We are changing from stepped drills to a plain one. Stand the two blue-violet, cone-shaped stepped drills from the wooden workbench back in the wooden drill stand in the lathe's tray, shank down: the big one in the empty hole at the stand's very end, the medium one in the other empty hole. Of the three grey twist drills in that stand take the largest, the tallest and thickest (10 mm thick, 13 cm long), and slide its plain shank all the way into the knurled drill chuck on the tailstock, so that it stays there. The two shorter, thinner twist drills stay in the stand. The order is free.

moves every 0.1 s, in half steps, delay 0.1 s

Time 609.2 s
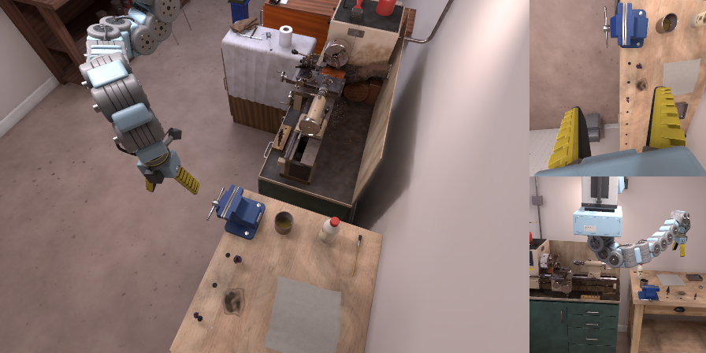C559 R440667341506600492599493490092e406616393

hold
R510498496499500496500
R527492492496500490500
R549486483495502483500
R571480475492504475500
R584480471491504471500
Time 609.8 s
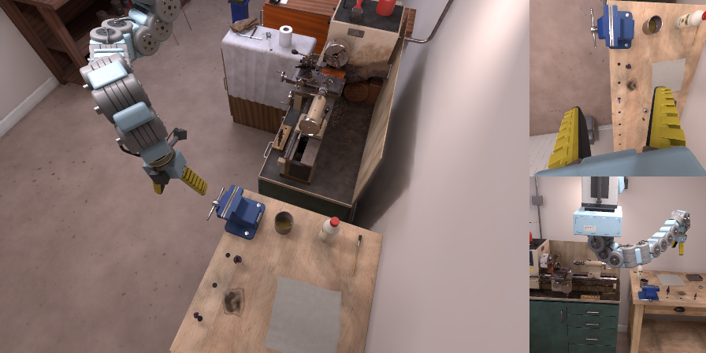C559 R450664338518598489597480489092e409618390

R590482472491504465500
R591486473491506463500
R588494479494506463500
R585500481494506463500
R583508485497508463500e513548502
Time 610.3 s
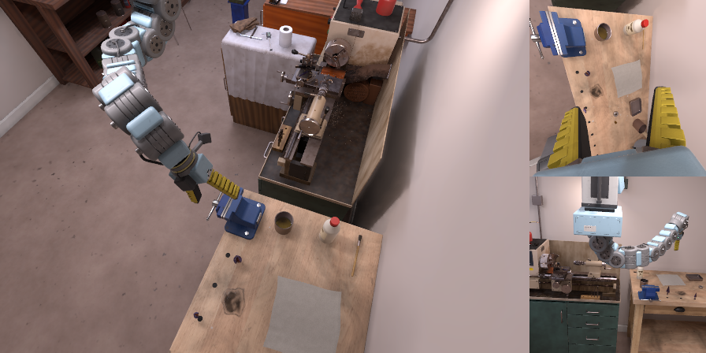C559 R475661331548586482585450486092e415627387

R581514490498510462500e512556508
R577522496500510463500e518572514
R575534506502510463500e523586520
R573536508502512463500e526590530
R570548519505512463500e527594537
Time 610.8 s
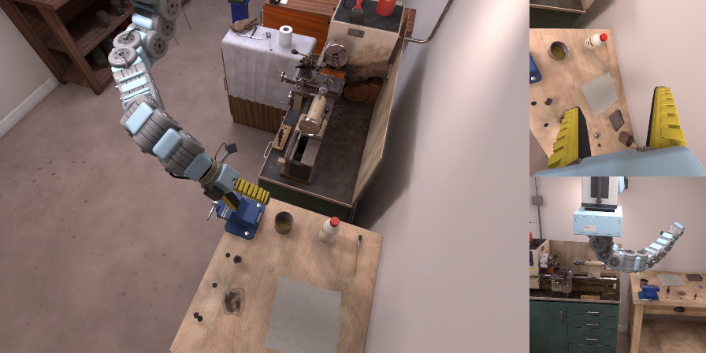C559 R497669331571567479563425478092e421645390

R562550522506512465500e527592546
R552546526505510469500e529586549
R537534524503508479500e535572546
R526526520502506485500e544566544
R521526518504506486500e546560540
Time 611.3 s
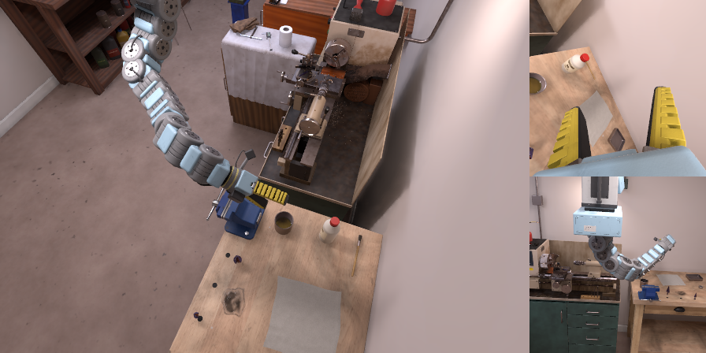C559 R509679337583550476543415470092e428663399

R523532520505506485500e544558541
R523530523505506485500e548556543
R524534530507504486500e552558547
R522538534507506486500e556558552
R522540534507506486500e550560554
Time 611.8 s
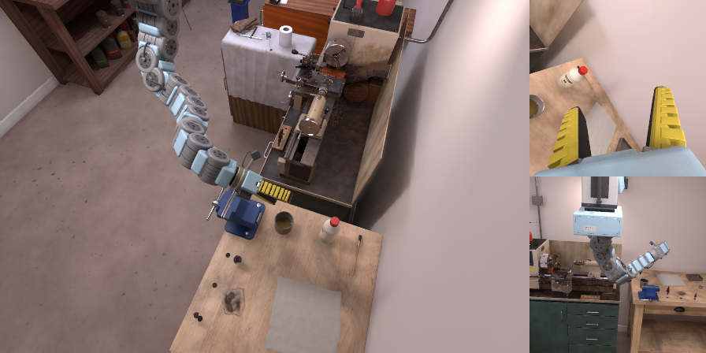C559 R514687343588540474529412463092e441679411

R526544544510506484500
R526552560513508478500
R522562574516510475500
R520564583517510477500e527610591
R513558587517510477500e507622593
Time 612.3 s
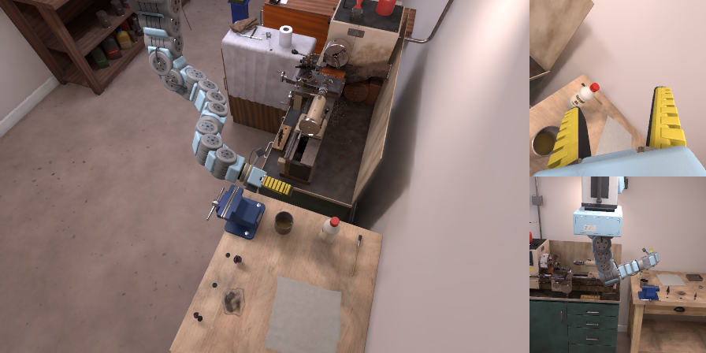C559 R520703361592526470507414449092e455701435

R509550601517510474500e503604612
R504554608523510475500e508568624
R497548596524510476500e512538620
R493544594523510477500e514522616
R484542594524510479500e510512614
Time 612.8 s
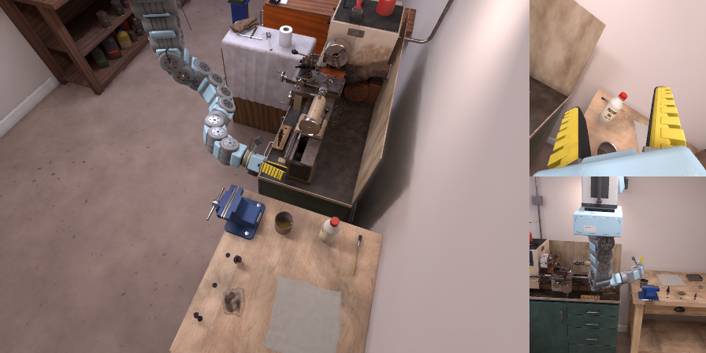C559 R519716385593513465486426434092e456717461

R480540595528508481500e499512610
R477538595529508482500e485520607
R473538593529508482500e471526606
R473538593532506485500e471514597
R471538595535506488500e464510598
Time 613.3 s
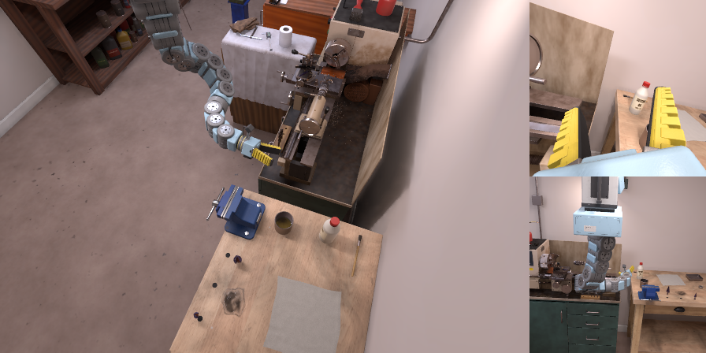C559 R510729414591508460468454417092e451722498

R476536593533504489500e461506592
R476540593533502492500e455504588
R477542592533500495500e451502580
R481544594534498499500e441504573
R488548596534494505500e442498564
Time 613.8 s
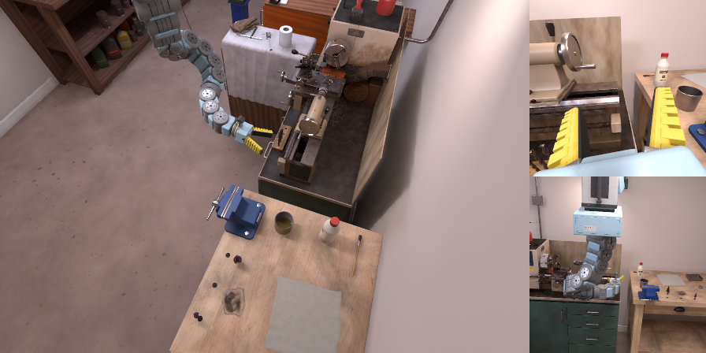C559 R503741440591517462465485408092e437723522

R490552594529490509500e443498553
R494556590528488513500e439504540
R494562588523486520500
R496566581518486524500
R497568569512488526500
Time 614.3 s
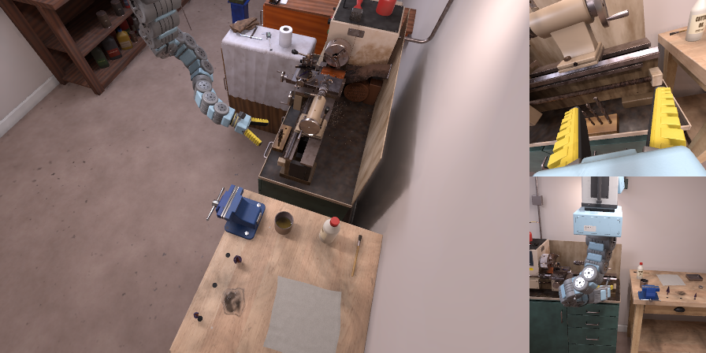C559 R500758465590539479476503403092e423723532

R498564552505490527500
R499554535501492526500
R500538521499494520500
R499522511498498513500
R498510504498500507500
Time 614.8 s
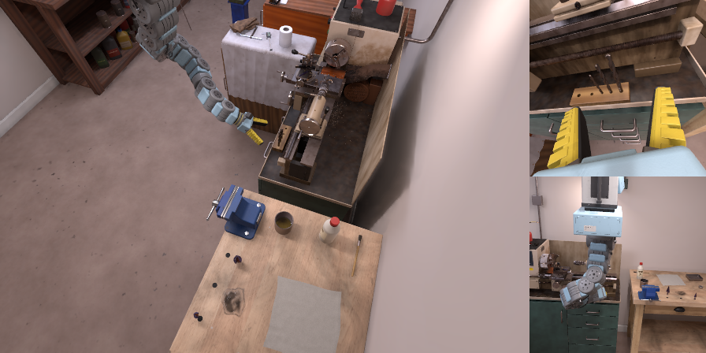C559 R500770475581556485482500402092e420723534

hold
hold
hold
R506504500500506500500
R511508504500514500500e500490516
R517510507500522500500e500490521
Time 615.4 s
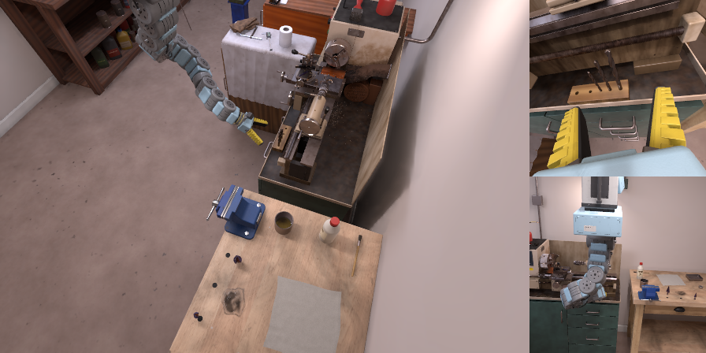C559 R501771474580557482478500402092e421721535

R522514510500530500500e505482530
R526516512500534500500e522478534
R526514512500536500500e532470536
R522514510500532500500e528480529
R517512507498526501500e523492520
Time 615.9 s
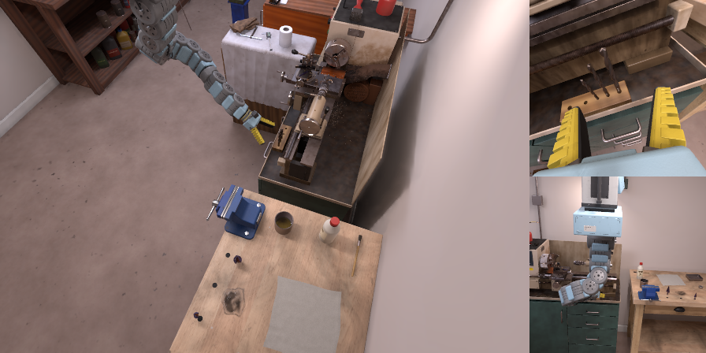C559 R507775477572558461451501413092e426717543

R515510505498522501500e519494515
R521508503500518500500e529500509
R526514499502512499500e538498504
R530520492502508499500e534514494
R531522484e531528484
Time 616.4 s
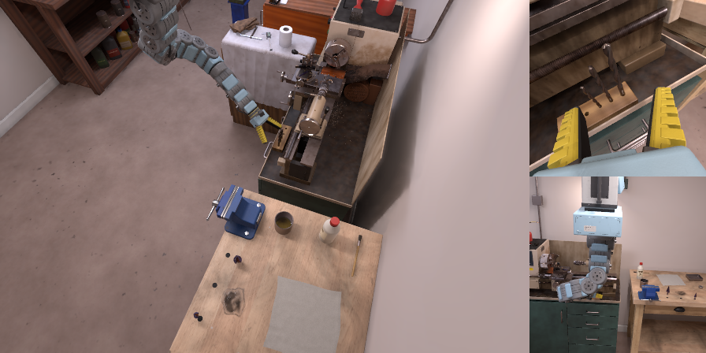C559 R512778478564558449438500422092e433716546

R528524481
R524522482
R515514490
R505506496
hold
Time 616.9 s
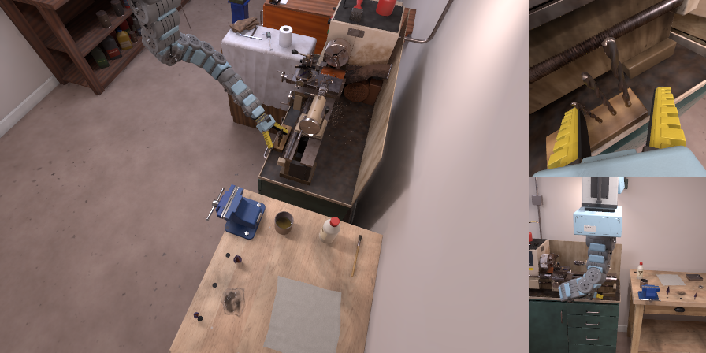C559 R519784473563557448436500423092e440722541

hold
R496500493
R494500484
R491500478
R490500477
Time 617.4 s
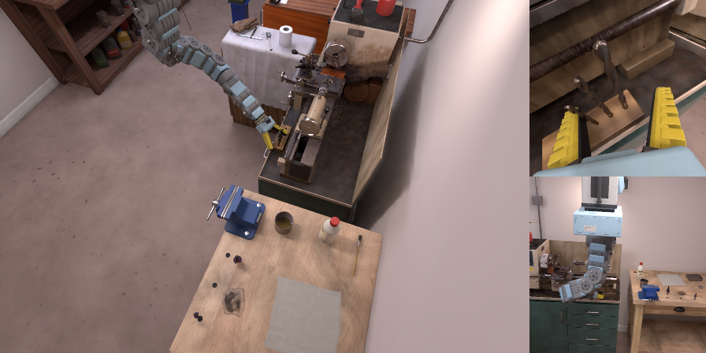C559 R518784471563558448436500423092e439723540

R484500464
R481500451
R480498443
R481498445
R479500446
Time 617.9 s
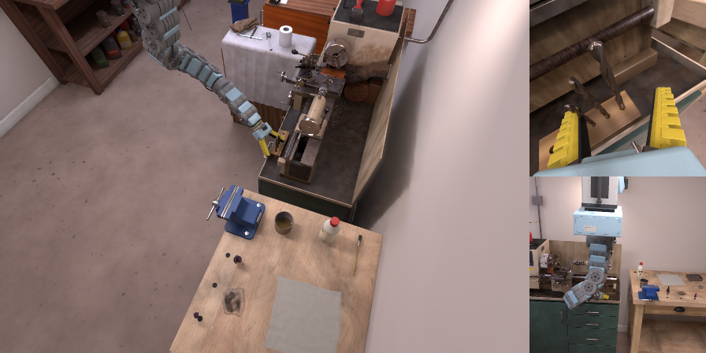C559 R514784459564557448437500423092e431734529

R477500446
R478500445
R479500446
R481500458
R486500469
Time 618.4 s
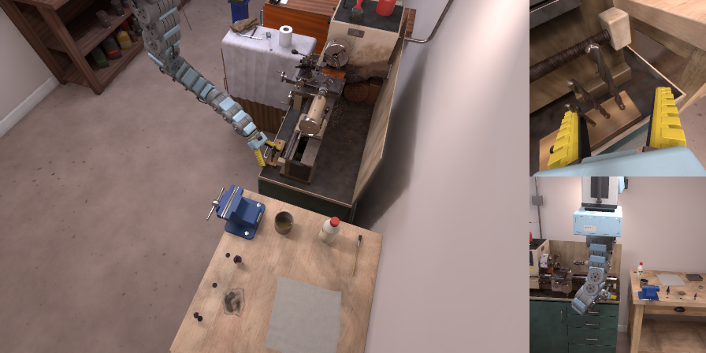C559 R509784445563558448437500423092e425740517

R492502485
R497502497
hold
hold
R500500500
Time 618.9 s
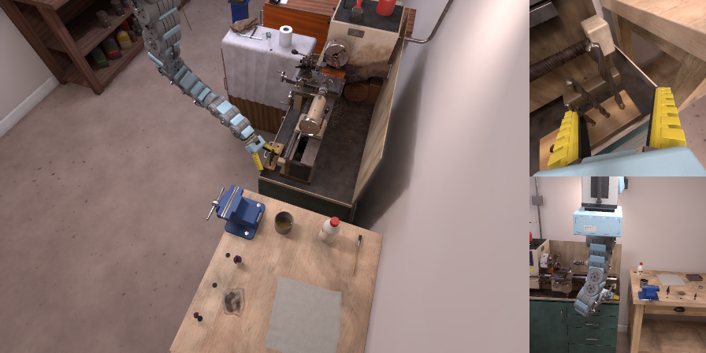C559 R507784441563558448436500423092e423741513

hold
R500498503
R495494512
R487488522
R471476528
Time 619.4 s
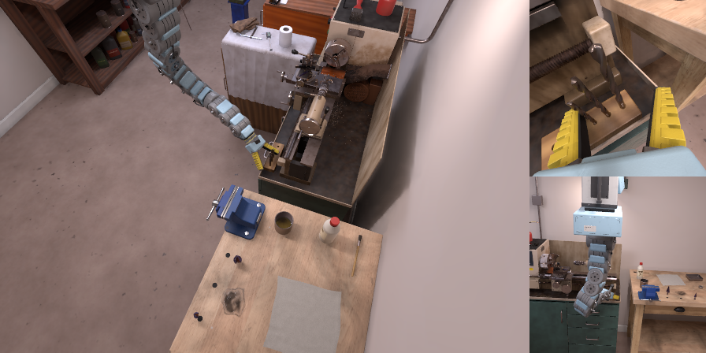C559 R506783443563558448437500423092e422740516

R460460530
R455446531
R460442530
R469452522
R481468512
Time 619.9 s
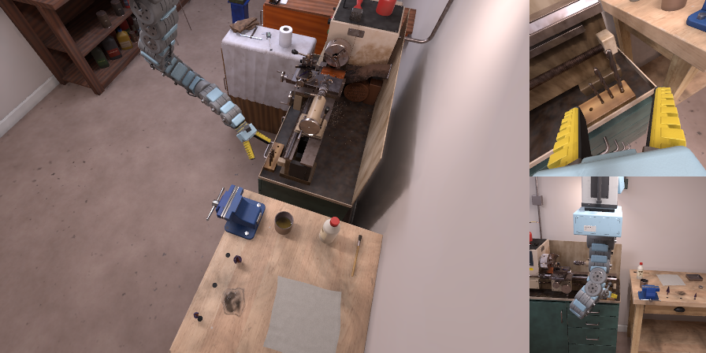C559 R495772451563558449437501422092e413733524

R491488505
R498496501
hold
hold
hold
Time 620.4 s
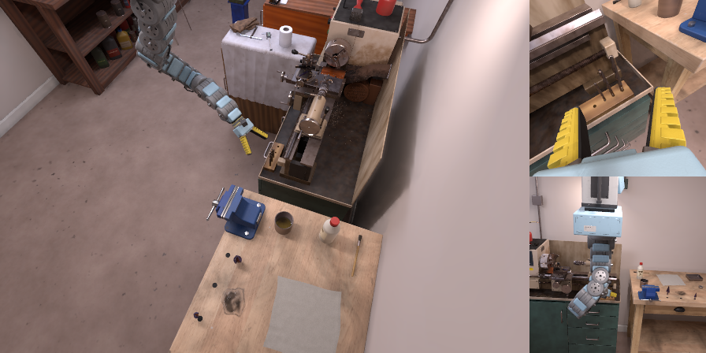C559 R493767453563558448436500423092e411730527

R501500502 B500500499
R504500505500498500500 B500500498
R504500507 B500499496
R504500510500498500500 B500499495
R505500512500496500500 B500499494
R508498515 B500499492
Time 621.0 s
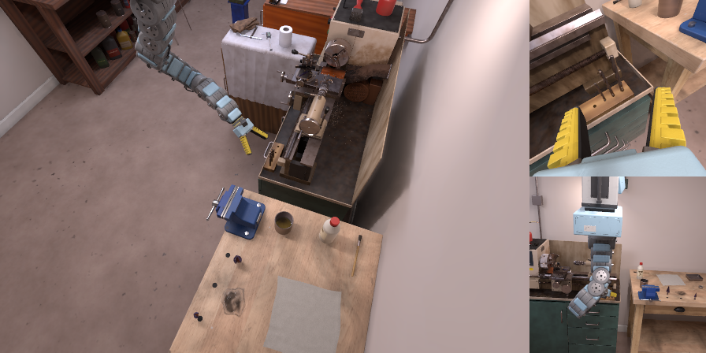C559 R493767453563558449437500422092e411729527

R509498516500496500500 B500499490
R510500520500496500500 B500499489
R509500522500496500500 B500498488
R512500524500494500500 B500498487
R511500526499494499500 B500498486
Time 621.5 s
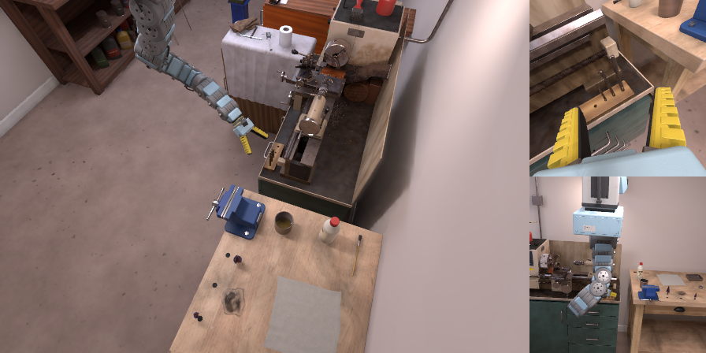C559 R493767453563558448437500423092e411727527

R513500530499494499500 B500498485
R513500530500492500500 B500498483
R515500531500492500500 B500498482
R514502535500492500500 B501498481
R516502539501492501500 B501497481
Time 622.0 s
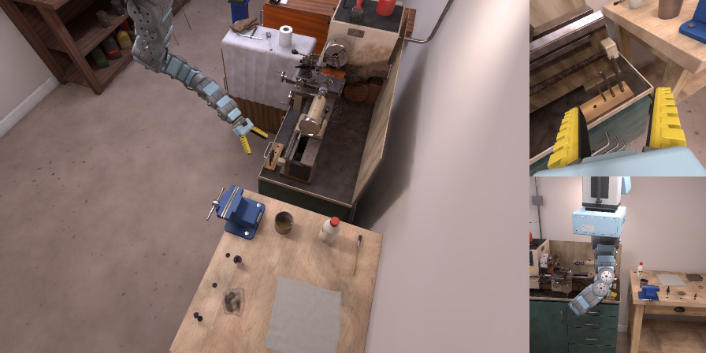C559 R493767453563557448437500423092e411726527

R518500537500492500500 B500497480
R517500538500492500500 B500497479
R518500541500490500500 B500497478
R519500541500490500500 B501497478
R518500542500490500500 B501497477
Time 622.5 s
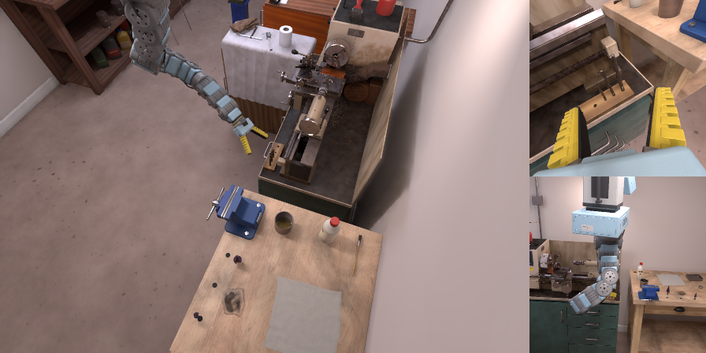C559 R493767454563558448437500422092e412722527

R519498542500490500500 B500497477
R516500543501490498500 B501497477
R520500545501490498500 B501497476
R518500545500490500500 B501497476
R517500544500490500500 B501497476
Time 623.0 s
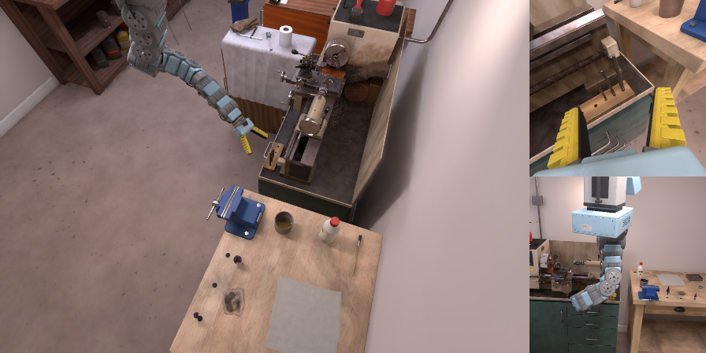C559 R493767454563558449437500422092e412718527

R519500542498490499500 B501497476
R516500544500490500500 B501497476
R518498542500490500500 B501497477
R516500542500490500500 B501497477
R518500543500490500500 B501497477
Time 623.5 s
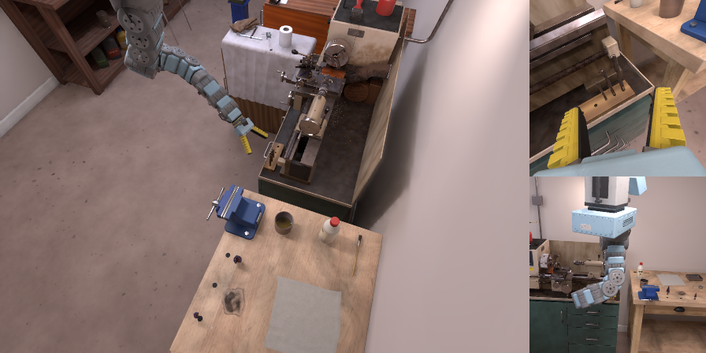C559 R493767454563558449437500422092e413714526

R516500541501492498500 B501497477
R517500539501492498500 B501497478
R514500541500490500500 B502497479
R516500539500490500500 B502497480
R513502538500492500500 B501498480
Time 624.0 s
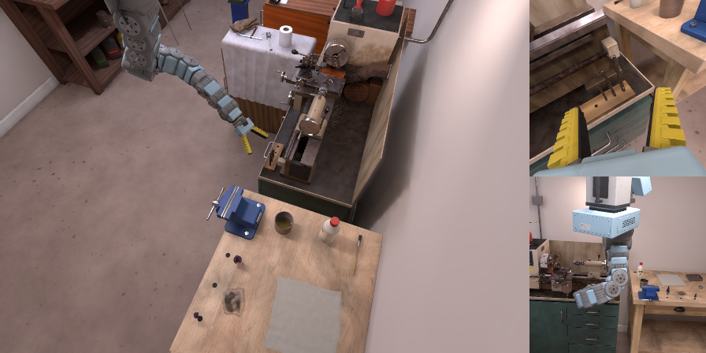C559 R493767454564558449437500422092e411714524

R512500535500492500500 B501498481
R513500535500492500500 B501498482
R512500532500492500500 B501498483
R511500531500492500500 B501498484
R508500526500494500500 B501498485
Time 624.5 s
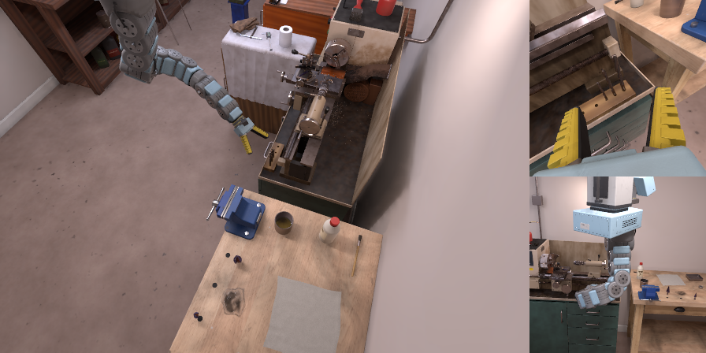C559 R493767454564558449437500422092e410714522

R507500523500494500500 B501499487
R508500521 B501499488
R509500521500496500500 B501498489
R507500519500496500500 B501499490
R505500514500496500500 B500499491
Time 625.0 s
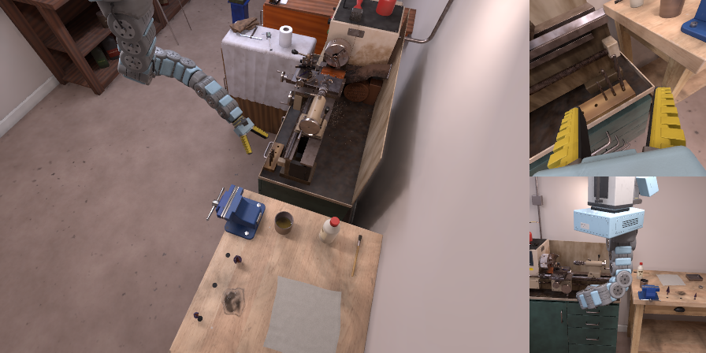C559 R493767454563558448437500422092e409714521

R505500512 B500499493
R502500509500498500500 B501500495
R504498507500498498500 B500500496
R501500506 B500499497
hold
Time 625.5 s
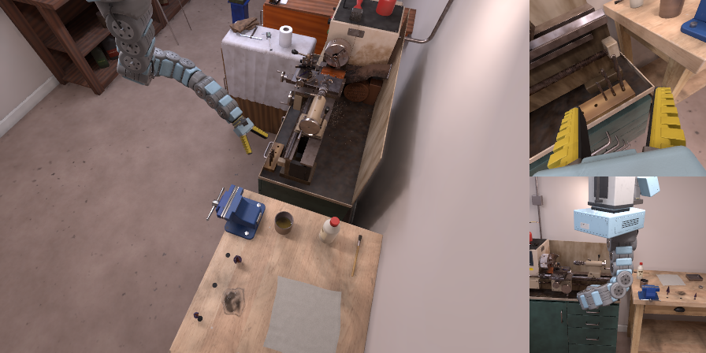C559 R493767454564557449437500422092e408714520

hold
hold
R496488491497504495500
R492474480494506490500
R487460466492510484500
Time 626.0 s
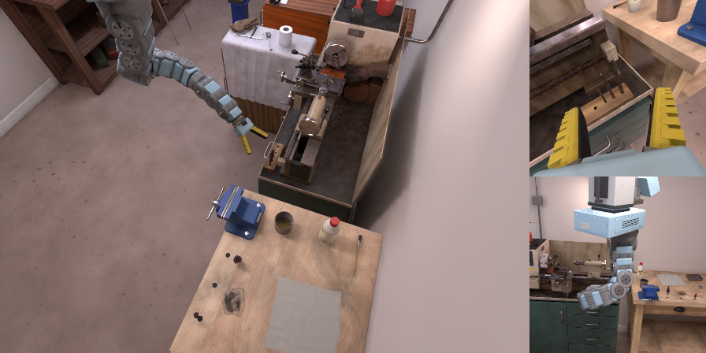C559 R492764452565554446435501424092e407714520

R484448455489514479500
R483442451487516476500
R484440445485516476500e488512491
R487442441485514476500e483532477
R487440433485514476500e486544466
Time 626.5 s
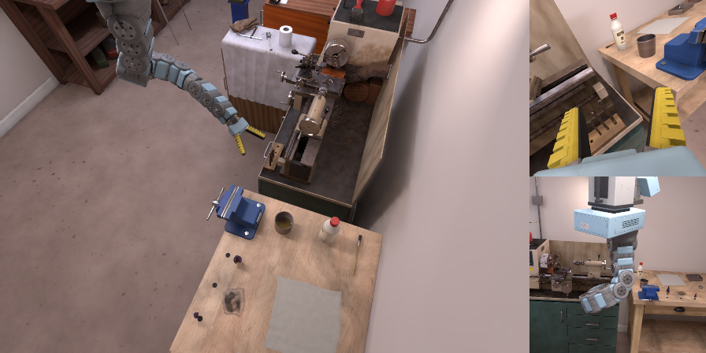C559 R488748438566533432426508433092e401718517

R488438427483514475500e489550458
R489434423481514475500
R488430419481514475500
R488426419479512475500
R487428423479512476500
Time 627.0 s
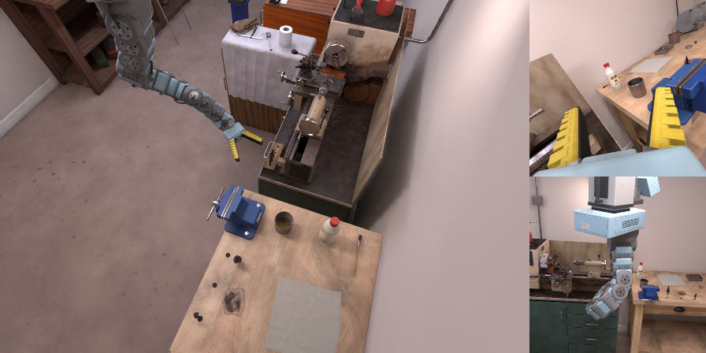C559 R485730416561505421421515440092e400731502

R485428423481512477500
R481426426478512478500
R474428428478514480500e500524422
R466430428479514483500
R464434428480514487500
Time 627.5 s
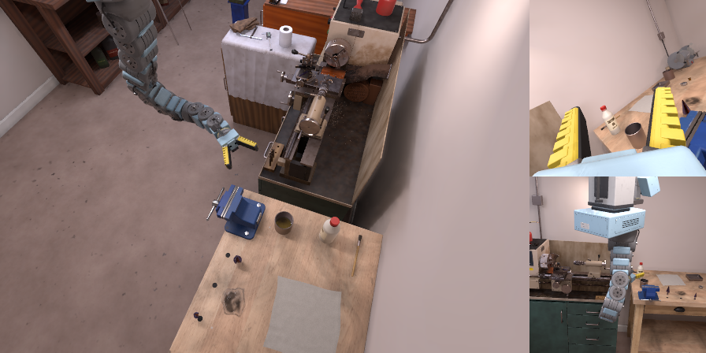C559 R480712397550480416418520446092e401739485

R461444423483516492500
R461456415487520495500e525504446
R462468411492520500500e535500455
R463480407497520503500e543496459
R463494403501522506500e551494465
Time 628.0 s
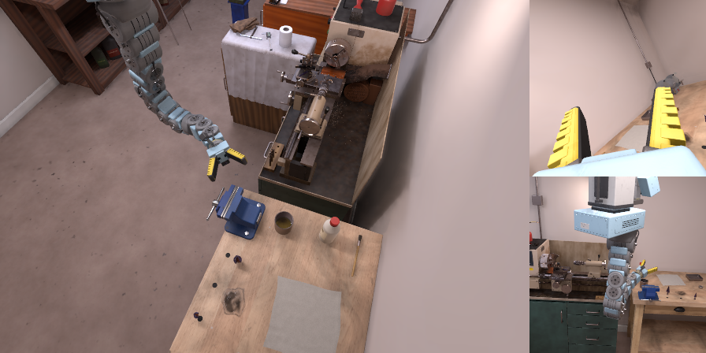C559 R469698373535467412411518458092e406740468

R465506403508520510500e566490473
R467512404512520511483e576484475
R471520405515518514500e565482462
R474530403519516515464
R475538406521514515500
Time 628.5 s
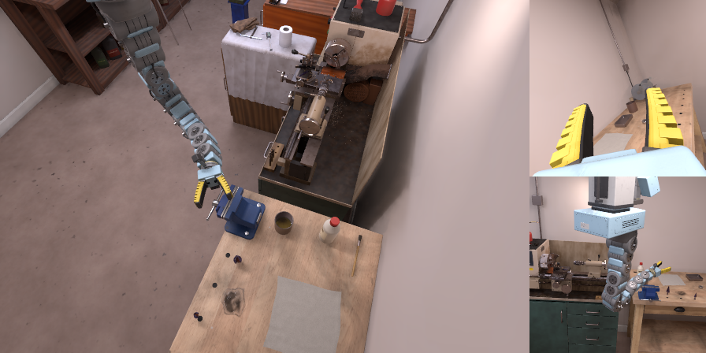C559 R459701343519478404403510478062e422737452

R477546408523512516500
R480548411527510517500
R481558415531508518500
R485562416531506518500
R488566421533504518500
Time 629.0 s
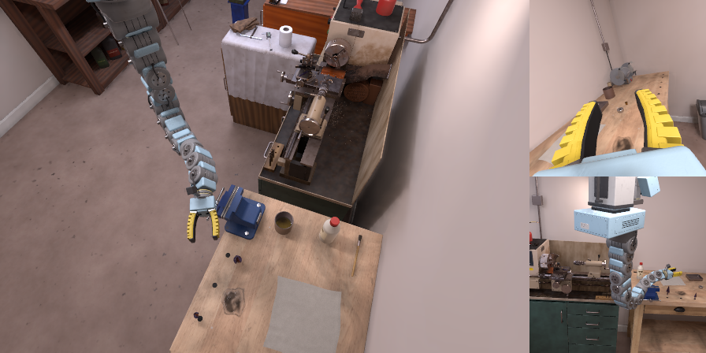C559 R452715317511502401401498489055e416733427

R488572427535500517500
R488576431538496515500
R486582437538494513500
R487580441537492511500
R483586449537490507500
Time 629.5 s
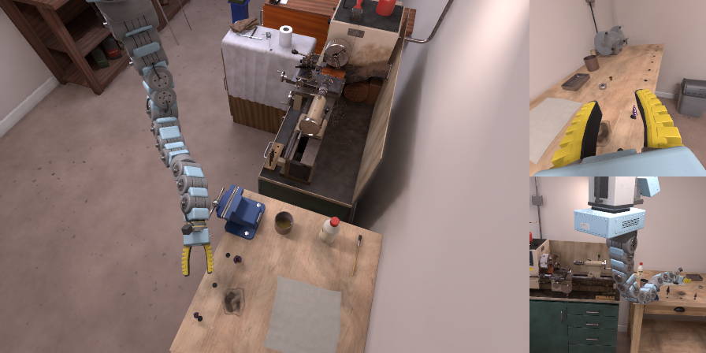C559 R446736297510534407402488485055e412725407

R482580453535490500500
R476576461532492493500
R480558471527494490500
R486542482519496490500
R496524491512496493500
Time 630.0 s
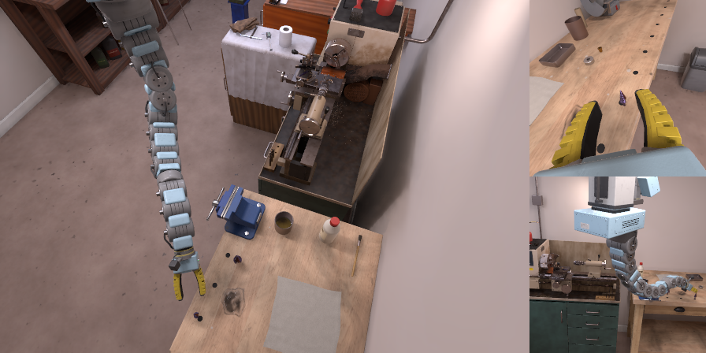C559 R439753286517555418402497478055e409720394

R502510499
R505506503
hold
hold
hold
hold
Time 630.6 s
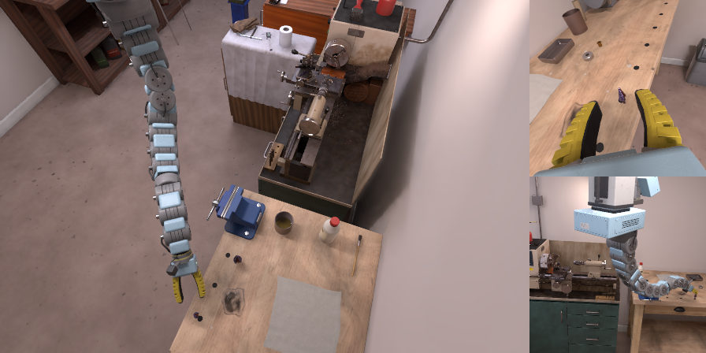C559 R439755286519557420403500477055e409719392

R502502500
hold
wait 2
R500516490
R501534478
R501544469
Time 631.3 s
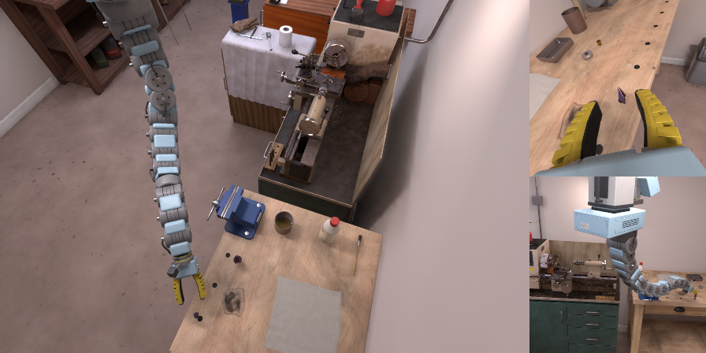C559 R439759283519557420403500476055e411719390

R503546462498502500494
R503542460
R506534466500500500492
R504524474
R505518479
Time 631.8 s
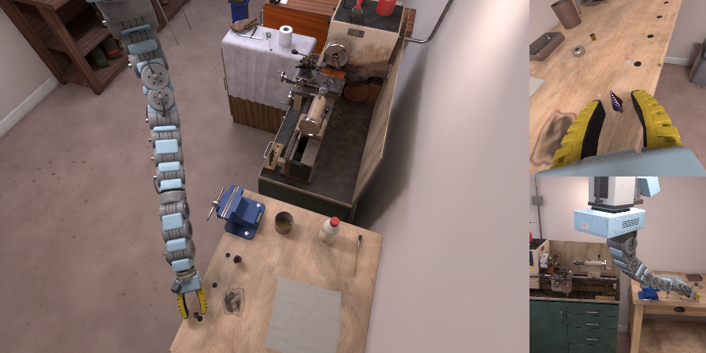C559 R441770274519556420403500477044e418713378

R506512485
R502500490
hold
hold
hold
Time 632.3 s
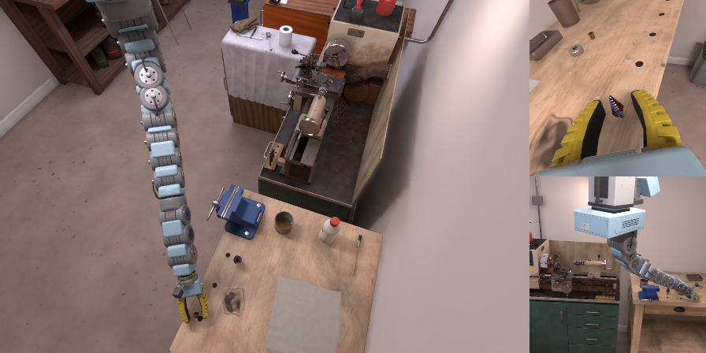C559 R441771272519557420403500477044e419708373

hold
hold
hold
R500498498
hold
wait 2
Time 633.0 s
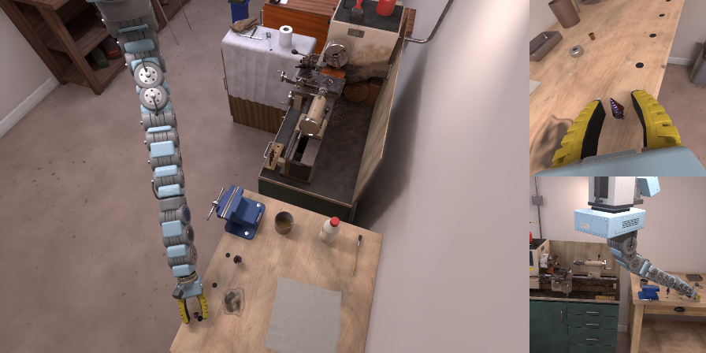C559 R441771272519557420403500477044e419708373

R500502500500500500467
hold
hold
hold
hold
hold
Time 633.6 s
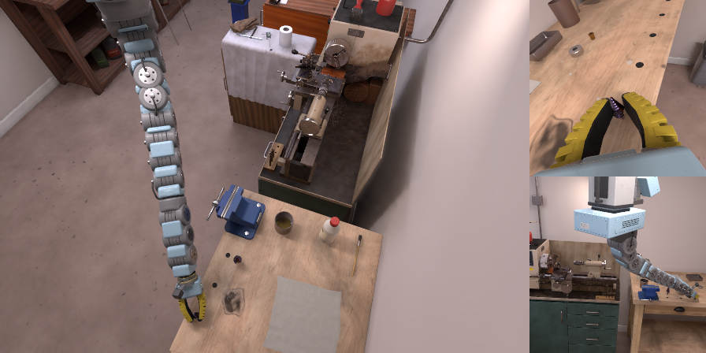C559 R441771271519557420403500477017e419708373

R498494501
R498480501
R500460500
R502442500
R503432507
